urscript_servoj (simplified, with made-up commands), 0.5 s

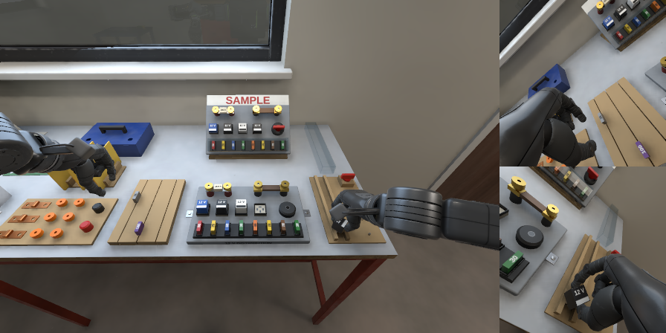R joints 92 69 -102 136 44 -70 77, 394 -238 50, 0 0 -100, 100 0 0, 5, tips 6 32 122, 30 61 125, 7 44 68, -10 40 61, -21 40 55. L joints 95 81 -81 124 70 -73 46, 429 336 159, 0 0 -100, -100 -1 0, 19, tips 15 -23 124, 15 -71 126, 6 -43 74, -10 -40 66, -21 -39 59. Torso joints 281. Base. Head 0 40. Camera 101 0 517, 73 0 -68, 0 -100 0
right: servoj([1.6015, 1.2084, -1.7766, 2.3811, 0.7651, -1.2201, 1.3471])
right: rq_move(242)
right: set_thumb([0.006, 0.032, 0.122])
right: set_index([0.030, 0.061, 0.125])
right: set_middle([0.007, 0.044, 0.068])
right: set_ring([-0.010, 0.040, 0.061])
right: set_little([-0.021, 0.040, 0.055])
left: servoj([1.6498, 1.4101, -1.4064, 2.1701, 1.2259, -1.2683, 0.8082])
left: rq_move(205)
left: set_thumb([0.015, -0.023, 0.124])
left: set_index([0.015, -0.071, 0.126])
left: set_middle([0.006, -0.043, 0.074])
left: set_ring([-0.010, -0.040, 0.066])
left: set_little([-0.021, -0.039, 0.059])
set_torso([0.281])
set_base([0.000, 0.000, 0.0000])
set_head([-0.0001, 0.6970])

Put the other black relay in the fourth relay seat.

right: servoj([1.7324, 1.0276, -1.7154, 2.3564, 0.9331, -1.3607, 1.4171])
right: rq_move(255)
right: set_thumb([0.023, 0.056, 0.114])
right: set_index([0.019, 0.040, 0.116])
right: set_middle([0.007, 0.045, 0.063])
right: set_ring([-0.010, 0.042, 0.056])
right: set_little([-0.021, 0.041, 0.051])
left: servoj([1.6540, 1.4100, -1.4032, 2.1688, 1.2307, -1.2724, 0.8058])
left: set_thumb([0.015, -0.023, 0.125])
left: set_index([0.015, -0.070, 0.126])
left: set_middle([0.006, -0.043, 0.075])
set_torso([0.279])
set_base([0.000, 0.000, 0.0002])
